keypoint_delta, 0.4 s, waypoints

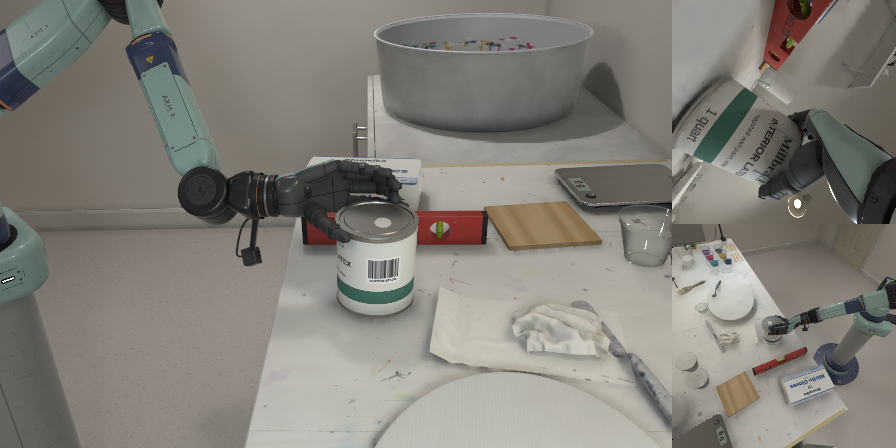R 32 373 761, 71 0 -70, 70 -4 71, 94, tips 19 -10 123, 25 108 123, 4 89 125, -12 95 122, -27 97 106. Camera 1260, -2 45 89, 100 4 0

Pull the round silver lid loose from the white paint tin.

R497486502512500511489501489t491511500i496484504m500500500r500500500l500500500
